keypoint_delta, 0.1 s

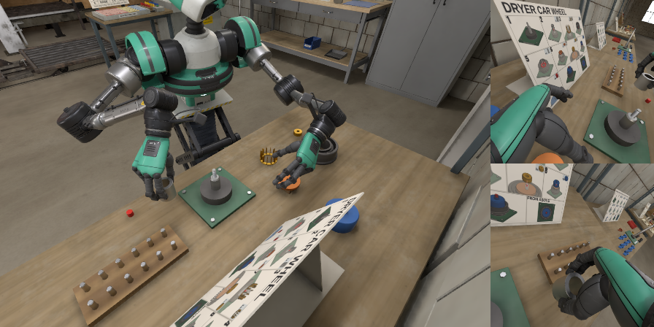R -206 474 420, 0 100 -1, -20 -1 -98, 38, tips 15 16 124, 24 69 125, 6 71 125, -10 43 56, -22 42 51. L 92 485 506, -75 67 2, 2 0 100, 96, tips 15 12 123, 24 -105 124, 6 -106 125, -10 -40 67, -21 -39 59. Base. Camera 1471, 0 68 74, 100 0 0

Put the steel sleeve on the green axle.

R556482539495500488508501516t501520496i499491498m500488497r500500500l500500500 L500500500t500500500i500500500m499500500r500500500l500500500 B500500500
